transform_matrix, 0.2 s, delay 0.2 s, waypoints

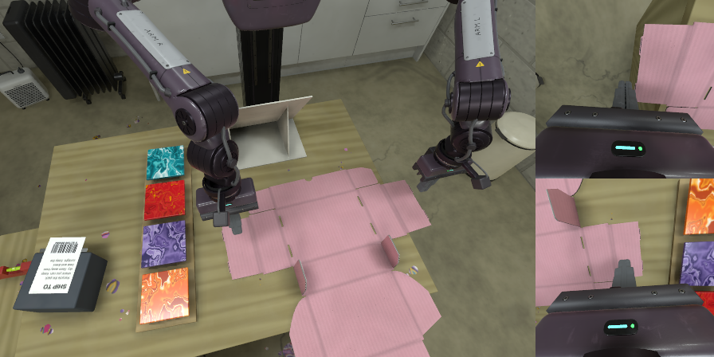R 667 -216 88, 28 6 -96, -1 -100 -6, 0. L 639 284 25, 7 0 -100, 1 -100 0, 0. Base. Camera 889 -203 668, -49 12 -86, 22 97 1
right matrix: 0.961 -0.009 0.276 0.667 -0.025 -0.998 0.055 -0.216 0.275 -0.060 -0.960 0.088; gripper: 0.000
left matrix: 0.998 0.013 0.067 0.639 0.012 -1.000 0.004 0.284 0.067 -0.004 -0.998 0.025; gripper: 0.000
base: 0.000 0.000 0.000

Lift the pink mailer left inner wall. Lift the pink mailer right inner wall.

right matrix: 0.997 0.000 0.082 0.644 0.001 -1.000 -0.004 -0.268 0.082 0.004 -0.997 0.028
left matrix: 0.997 0.014 0.073 0.639 0.014 -1.000 0.001 0.284 0.073 0.000 -0.997 0.024; gripper: 0.005
base: 0.000 0.001 0.000
